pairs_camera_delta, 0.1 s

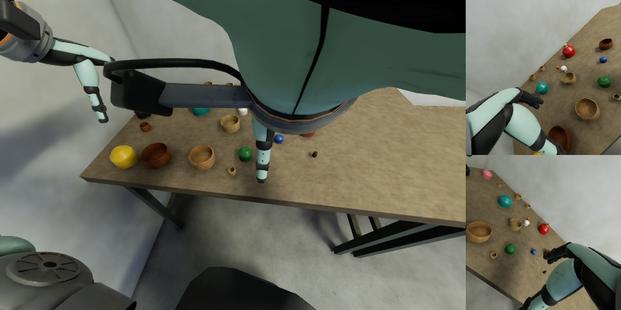R 50 -13 219, 7 64 77, 30 -75 59, 81, tips 13 -10 103, 18 89 104, 3 89 105. L -215 -101 300, 14 70 70, -18 72 -67, 81, tips 13 10 103, 18 -89 104, 3 -90 105. Base. Head 18 38. Camera 422, -7 -64 -77

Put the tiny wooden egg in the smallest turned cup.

R: position x=+0 y=+0 z=+0 rotation rx=-0.1 ry=+0.0 rz=+0.0 | L: position x=+10 y=-7 z=+20 rotation rx=-0.2 ry=-0.9 rz=-1.2 | base forward=+0 left=+0 turn_left=+0.0
